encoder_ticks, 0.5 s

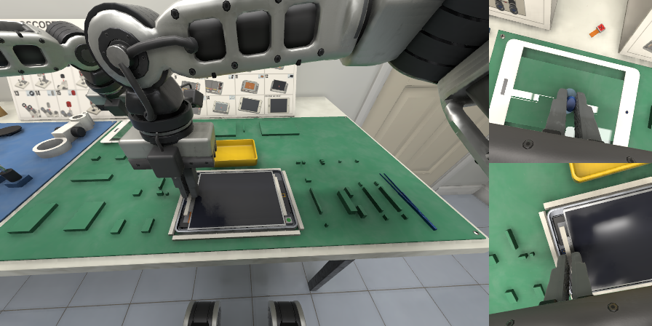R joints 117 -3 -94 94 -64 83 -88, 313 99 30, 1 0 -100, 5 -100 0, 6. L joints 124 50 -122 90 95 -65 40, 565 299 34, 43 2 -90, 5 -100 0, 11. Torso joints 162. Base. Head 0 41. Camera 124 0 259, 75 0 -66, 0 -100 0
3374,2019,978,3122,1317,2996,1046,6,3456,2616,663,3074,3128,1304,2508,11,162,0,0,2048,2048,2519

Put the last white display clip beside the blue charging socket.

3363,2021,971,3128,1312,2988,1046,7,3452,2615,661,3073,3130,1305,2507,0,162,0,0,2048,2048,2518
